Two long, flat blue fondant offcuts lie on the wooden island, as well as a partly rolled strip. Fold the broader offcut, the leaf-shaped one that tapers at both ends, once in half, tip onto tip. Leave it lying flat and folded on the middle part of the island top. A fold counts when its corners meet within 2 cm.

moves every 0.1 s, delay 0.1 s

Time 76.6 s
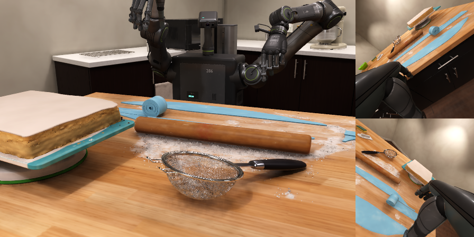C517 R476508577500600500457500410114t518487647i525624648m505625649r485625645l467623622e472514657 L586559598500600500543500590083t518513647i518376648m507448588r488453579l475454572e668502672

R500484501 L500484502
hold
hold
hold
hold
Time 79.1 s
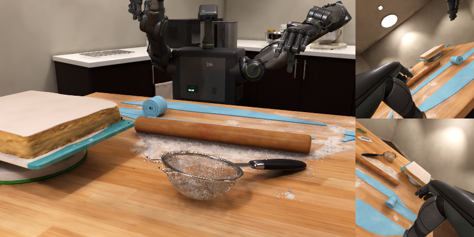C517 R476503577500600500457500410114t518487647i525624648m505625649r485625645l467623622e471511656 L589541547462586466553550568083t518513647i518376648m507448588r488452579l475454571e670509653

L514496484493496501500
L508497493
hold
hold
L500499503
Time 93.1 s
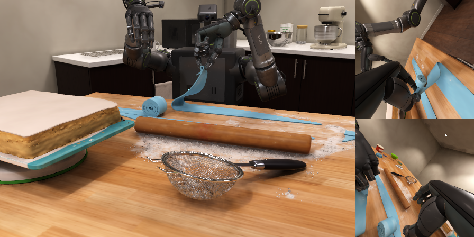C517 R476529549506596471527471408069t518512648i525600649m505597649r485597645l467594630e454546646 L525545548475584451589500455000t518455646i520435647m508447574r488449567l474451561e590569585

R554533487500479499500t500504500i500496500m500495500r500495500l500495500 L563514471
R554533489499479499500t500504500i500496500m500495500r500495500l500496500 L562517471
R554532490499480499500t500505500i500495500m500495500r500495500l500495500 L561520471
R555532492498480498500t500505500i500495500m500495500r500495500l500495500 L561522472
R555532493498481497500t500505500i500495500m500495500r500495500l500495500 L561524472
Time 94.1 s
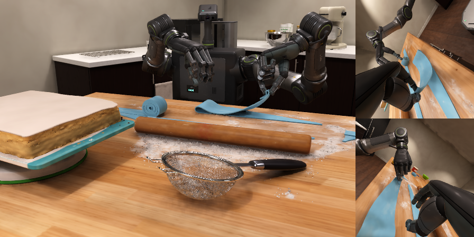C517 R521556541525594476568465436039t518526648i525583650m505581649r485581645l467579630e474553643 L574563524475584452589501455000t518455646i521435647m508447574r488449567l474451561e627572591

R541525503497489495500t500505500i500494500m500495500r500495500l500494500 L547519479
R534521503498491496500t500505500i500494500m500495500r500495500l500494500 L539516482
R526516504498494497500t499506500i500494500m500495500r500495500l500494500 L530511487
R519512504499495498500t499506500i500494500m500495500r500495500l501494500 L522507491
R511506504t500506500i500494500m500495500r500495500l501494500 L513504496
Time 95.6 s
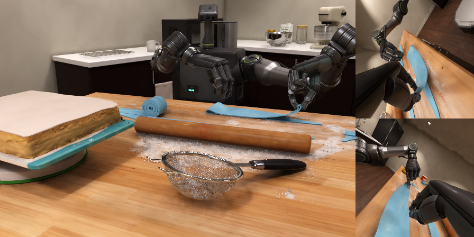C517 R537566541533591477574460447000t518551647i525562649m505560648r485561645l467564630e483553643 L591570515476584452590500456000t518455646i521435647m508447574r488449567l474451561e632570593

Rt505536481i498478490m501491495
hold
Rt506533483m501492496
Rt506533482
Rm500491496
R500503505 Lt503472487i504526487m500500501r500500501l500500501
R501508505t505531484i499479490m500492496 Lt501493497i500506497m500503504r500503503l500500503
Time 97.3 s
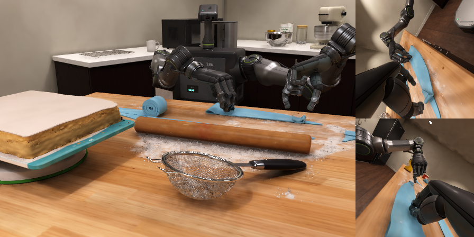C517 R540579542533591476574459447000t517555646i526562650m504558648r485561645l467564630e483570642 L591570516476584452590500456030t518478648i518410649m508449588r488452578l474454571e632570593

Ri497474489r500496500l501496500
L500499502
Ri498473488
hold
hold
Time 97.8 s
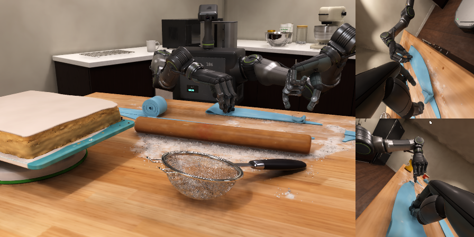C517 R540579542533591476574459447000t517555646i526561650m504559648r485557645l468560630e483570642 L591570516476584452590500456030t518478648i518411649m508449588r488452578l474454571e632570593

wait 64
L496499503499497500500
L493500505499493499500
L488501508499488498500
L485502510499484497500
L485506510499480497500
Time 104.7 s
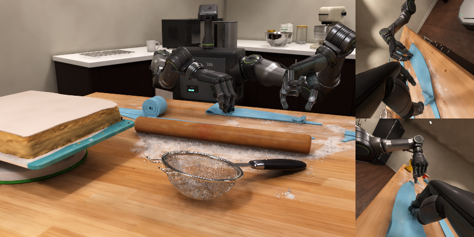C517 R540579542533591476574459447000t517555646i526561650m504559648r485557645l468560630e483570642 L589571517484584449594497466030t518478648i518411649m508449588r488452578l474454571e634574594

L487509509499479497500
L493514506499479497500
L500518502499482498500
L507517498499488499500
L512513496
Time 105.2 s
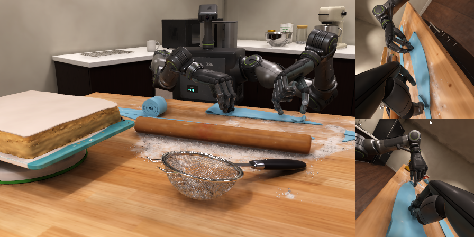C517 R540579542533591476574459447000t517555646i526561650m504559648r485557645l468560630e483570642 L587577518502584446599493492030t518478648i518411649m508449588r488452578l474454571e639582597

L515506494
L517503493
L518501492
L519501492500500499500
L520500492
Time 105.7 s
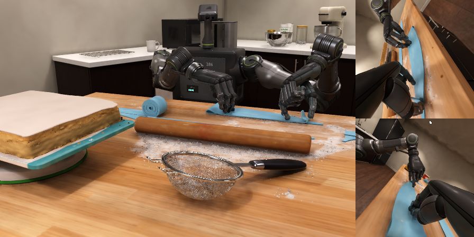C517 R540579542533591476574459447000t517555646i526561650m504559648r485557645l468560630e483570642 L594578515502584445600494493032t518478648i517406649m508449588r488452578l474454571e642582599

L520499492t500493499i501510499m500500498r500500499l501500499
L520499492t501485498i502519498m500500496r500500496l501500497
L520499492t500495500i501505500m499500500r499500500l501500500
L519499493t500507501i500497500r500500502l500500501
L519500493i500494500
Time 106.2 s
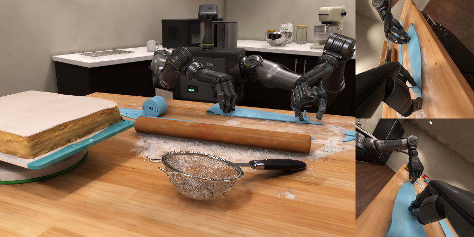C517 R540579542533591476574459447000t517555646i526561650m504559648r485557645l468560630e483570642 L601578512502584445600493493023t518471647i518411649m507449587r488452578l475454570e643579599

L519500492i500498500
L519500492
L520500491i500503500
L520501491i500505500
L519500491i500507500
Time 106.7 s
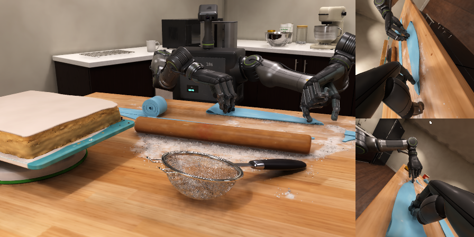C517 R540579542533591476574459447000t517555646i526561650m504559648r485557645l468560630e483570642 L609579508502584446600493493033t518478648i517405649m507449588r488452579l475454571e644576599

L518498491i501508500
L517491492500501501500i501508500
L515482495500502503500i501507499
L507470508500504506500i501503499
L500462522500505507500i500499500
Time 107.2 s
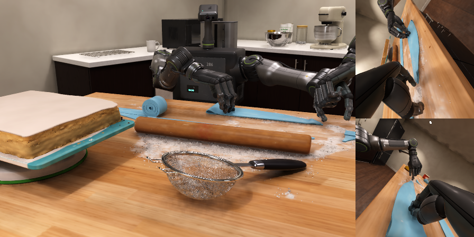C517 R540579542533591476574459447000t517555646i526561650m504559648r485557645l468560630e483570642 L615575505498584446600497491029t518478648i518414649m507449588r488452579l475454571e642570598

L493464532500505507500i499497500
L490472534500505507500
L488482529501504507500
L490489522501503506500
L493494514
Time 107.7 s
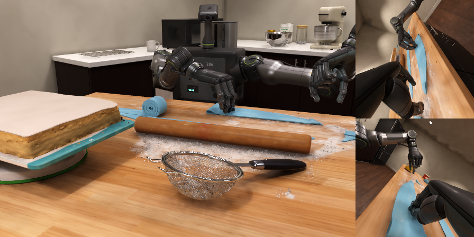C517 R540579542533591476574459447000t517555646i526561650m504559648r485557645l468560630e483570642 L612564516487584446599506485030t518478648i518411649m507449588r488452579l475454571e650568603

L496497508
hold
hold
hold
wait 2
R498490505 L501496507500501500500
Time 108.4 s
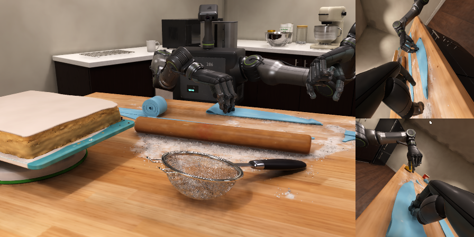C517 R540579542533591476574459447000t517555646i526561650m504559648r485557645l468560630e483570642 L611564518485584447599508485030t518478648i518411649m507449588r488452579l475454571e651569603

R496479507 L502492514500501501500
R492463512 L505488522500502502500
R488451519499500499500 L507484529500502503500
R481447528498500498500 L509482534500502503500
R475449535497500496500 L509481537501502504500
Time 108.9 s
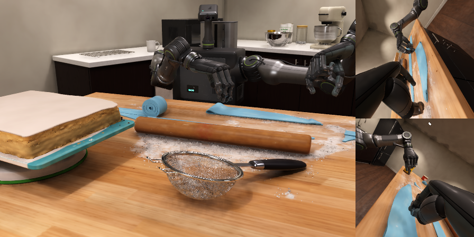C517 R537566546534591475574458447000t517555646i526561650m504559648r485557645l468560630e479568642 L613560526482583447598510483030t518478648i518411649m507449588r488452579l475454571e659567609

R471455540497500495500t504518492i497486494m501496498r500504500l500504500 L509481537501503504500
R468461544497500495500 L508482535501503504500
R470468543498500496500t504523489i497483492m501494497 L508484531
R473474539498499497500t505527486i498480490m501493496 L507486527500502503500
R479481531499499498500t505529485i499478490m501492496 L505489521
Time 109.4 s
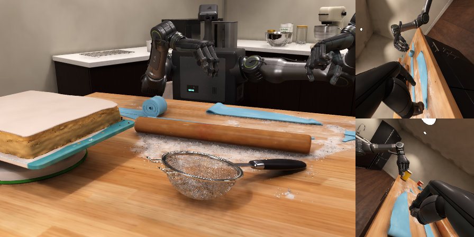C517 R526550562539587471571451449000t517555646i524563650m505559648r485561645l468564630e468577643 L616553539477583448597514480030t518478648i518411649m507449588r488452579l475454571e670561620

R484487523500499498500t506531483i499477489m500491495 L504492516
R490492515m500491495 L502495510501501501500
L501497506
Ri498477489 L500498504
R499499502500500500500
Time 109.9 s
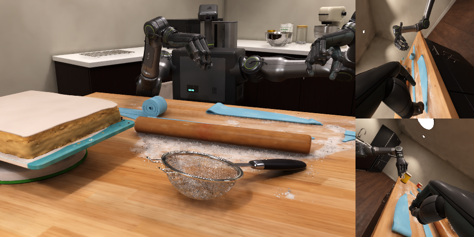C517 R522547568541587471570450449000t517556645i525563650m504559648r485561645l468564630e464579643 L617551542475583449596516479030t518478648i518411649m507449588r488452579l475454571e674558624

hold
hold
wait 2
R498499502
hold
hold
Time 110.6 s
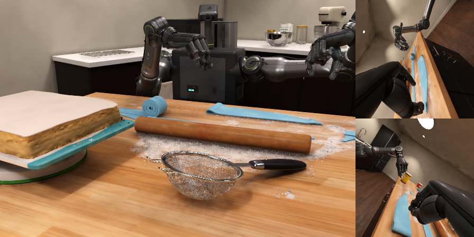C517 R522547568540587471570450449000t517557645i527562650m505559648r485561645l468564630e463579643 L617551543475583449596516479030t518478648i518411649m507449588r488452579l475454571e674558624

hold
hold
hold
hold
hold
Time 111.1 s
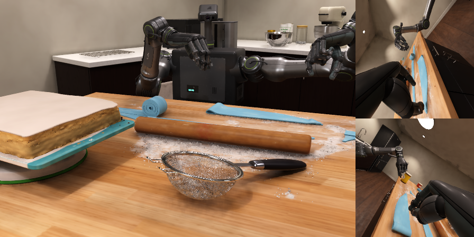C517 R521547568540587471570450449000t517557645i527562650m505559648r485561645l468564630e463579643 L617551543475583449596516479030t518478648i518411649m507449588r488452579l475454571e674558624

hold
hold
hold
hold
hold
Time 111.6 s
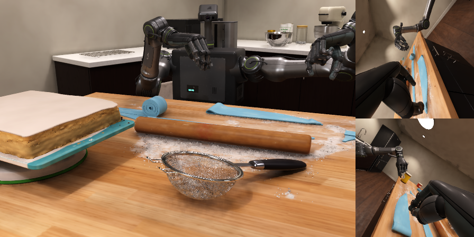C517 R521547568540587471570450449000t517557645i527562650m505559648r485561645l468564630e463579643 L617551543475583449596516479030t518478648i518411649m507449588r488452579l475454571e674558624

done
